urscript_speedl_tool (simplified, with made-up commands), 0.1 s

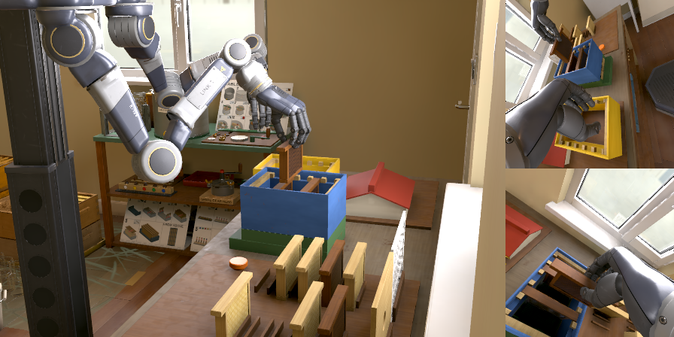R 84 332 1351, 8 99 6, 95 -6 -32, 15, tips 15 31 124, 20 61 126, 4 61 125, -12 60 121, -27 58 110. L 2 363 1705, 0 100 -1, -14 1 99, 29, tips 15 -25 124, 21 -69 126, 4 -69 126, -12 -69 121, -28 -71 109. Base. Camera 605, -1 28 96, 100 2 0

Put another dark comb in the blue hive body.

right: speedl(in_tool([0.064, -0.002, 0.033, 0.00, 0.00, 0.00]), a=5)
right: rq_move(254)
right: set_thumb([0.000, 0.000, 0.000])
right: set_index([0.000, 0.000, 0.000])
right: set_middle([0.000, 0.000, 0.000])
right: set_ring([0.000, 0.000, 0.000])
right: set_little([0.000, 0.000, 0.000])
left: speedl(in_tool([0.000, 0.000, 0.000, 0.00, 0.00, 0.00]), a=5)
left: rq_move(178)
left: set_thumb([0.000, 0.000, 0.000])
left: set_index([0.000, 0.000, 0.000])
left: set_middle([0.000, 0.000, 0.000])
left: set_ring([0.000, 0.000, 0.000])
left: set_little([0.000, 0.000, 0.000])
set_base([0.000, 0.000, 0.00])
